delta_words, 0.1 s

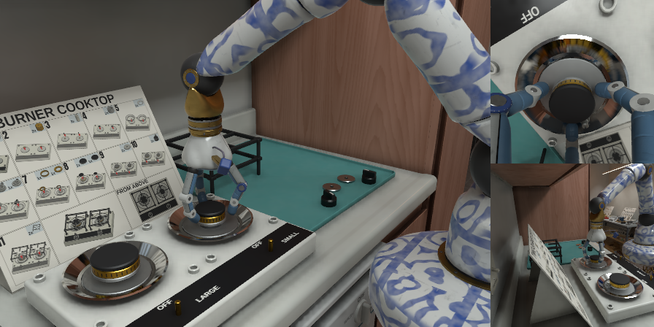R -74 387 772, 1 100 0, -99 0 11, 66, tips 0 -41 147, 35 20 146, -37 21 147. Base. Camera 472, -1 36 93, 100 2 0

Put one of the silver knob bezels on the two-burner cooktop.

R open 4t500497500i503501500m499502500 B500500500
